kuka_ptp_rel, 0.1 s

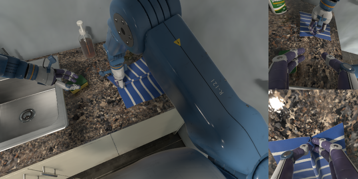R joints 126 -15 87 11 -35 6, 594 -135 25, 5 -3 -100, 100 -3 5, 0, tips 0 -8 142, 12 5 144, -12 4 144. L joints 126 1 82 55 -63 -25, 599 61 127, -6 -73 -68, -97 -11 20, 45, tips 0 31 145, 12 -30 146, -12 -30 146. Torso joints 790. Camera 147 -28 631, 52 -22 -82, -38 -92 1

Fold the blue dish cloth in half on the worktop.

R: GRIP(48.5)
R: SET_thumb({thumb_x 0.0, thumb_y -4.9, thumb_z 0.8})
R: SET_index({index_x 0.0, index_y 0.2, index_z 0.9})
R: SET_middle({middle_x 0.0, middle_y 8.2, middle_z 0.9})
L: GRIP(44.8)
